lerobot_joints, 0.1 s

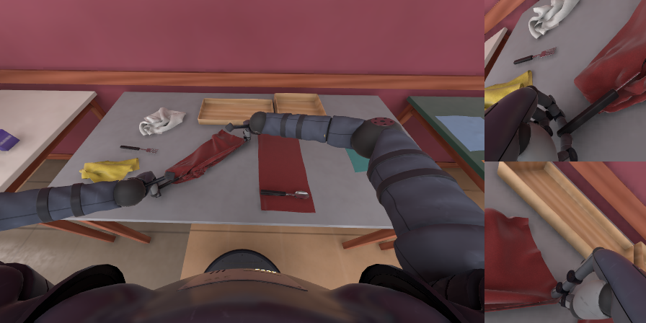R joints 78 18 -101 76 44 -53 70, 651 -25 28, 3 2 -100, 99 15 3, 0, tips 11 46 123, 24 46 124, 6 65 124, -10 43 56, -22 42 51. L joints 67 74 -107 130 18 -73 108, 402 332 3, 0 0 -100, -87 -49 0, 0, tips 18 -35 106, 19 -55 108, 6 -45 63, -11 -43 56, -22 -42 51. Torso joints 684. Base. Head 0 54. Camera 123 1 585, 58 0 -81, 0 -100 0
{"right_j1.pos": 77.8, "right_j2.pos": 18.0, "right_j3.pos": -101.0, "right_j4.pos": 76.3, "right_j5.pos": 44.2, "right_j6.pos": -52.7, "right_j7.pos": 70.1, "right_grip.pos": 0, "right_thumb_x.pos": 10.5, "right_thumb_y.pos": 46.2, "right_thumb_z.pos": 123.0, "right_index_x.pos": 24.5, "right_index_y.pos": 45.9, "right_index_z.pos": 124.3, "right_middle_x.pos": 6.2, "right_middle_y.pos": 64.6, "right_middle_z.pos": 124.1, "right_ring_x.pos": -9.7, "right_ring_y.pos": 43.3, "right_ring_z.pos": 55.7, "right_little_x.pos": -21.9, "right_little_y.pos": 41.7, "right_little_z.pos": 50.9, "left_j1.pos": 66.8, "left_j2.pos": 74.1, "left_j3.pos": -107.3, "left_j4.pos": 130.3, "left_j5.pos": 18.1, "left_j6.pos": -72.8, "left_j7.pos": 108.0, "left_grip.pos": 0, "left_thumb_x.pos": 18.2, "left_thumb_y.pos": -35.1, "left_thumb_z.pos": 105.9, "left_index_x.pos": 19.4, "left_index_y.pos": -54.7, "left_index_z.pos": 107.5, "left_middle_x.pos": 6.3, "left_middle_y.pos": -44.5, "left_middle_z.pos": 62.7, "left_ring_x.pos": -10.5, "left_ring_y.pos": -42.5, "left_ring_z.pos": 55.9, "left_little_x.pos": -22.0, "left_little_y.pos": -41.8, "left_little_z.pos": 51.2, "t1.pos": 683.7, "forward.pos": 0.0, "left.pos": 0.0, "turn_left.pos": 0.0, "pan.pos": 0.0, "tilt.pos": 54.4}

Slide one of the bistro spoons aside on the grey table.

{"right_j1.pos": 77.8, "right_j2.pos": 18.1, "right_j3.pos": -101.1, "right_j4.pos": 76.3, "right_j5.pos": 44.0, "right_j6.pos": -52.7, "right_j7.pos": 70.1, "right_grip.pos": 0, "right_thumb_x.pos": 16.5, "right_thumb_y.pos": 53.5, "right_thumb_z.pos": 120.7, "right_index_x.pos": 22.2, "right_index_y.pos": 42.6, "right_index_z.pos": 123.2, "right_middle_x.pos": 6.6, "right_middle_y.pos": 63.8, "right_middle_z.pos": 123.4, "right_ring_x.pos": -10.2, "right_ring_y.pos": 43.0, "right_ring_z.pos": 55.6, "right_little_x.pos": -21.5, "right_little_y.pos": 41.7, "right_little_z.pos": 50.9, "left_j1.pos": 66.7, "left_j2.pos": 74.7, "left_j3.pos": -107.3, "left_j4.pos": 130.4, "left_j5.pos": 17.8, "left_j6.pos": -72.3, "left_j7.pos": 107.8, "left_grip.pos": 0, "left_thumb_x.pos": 18.1, "left_thumb_y.pos": -39.3, "left_thumb_z.pos": 103.6, "left_index_x.pos": 19.9, "left_index_y.pos": -50.5, "left_index_z.pos": 105.1, "left_middle_x.pos": 6.3, "left_middle_y.pos": -44.6, "left_middle_z.pos": 62.6, "left_ring_x.pos": -10.8, "left_ring_y.pos": -42.8, "left_ring_z.pos": 55.5, "left_little_x.pos": -21.2, "left_little_y.pos": -40.9, "left_little_z.pos": 52.0, "t1.pos": 683.7, "forward.pos": 0.1, "left.pos": 0.0, "turn_left.pos": 0.0, "pan.pos": -0.1, "tilt.pos": 54.4}
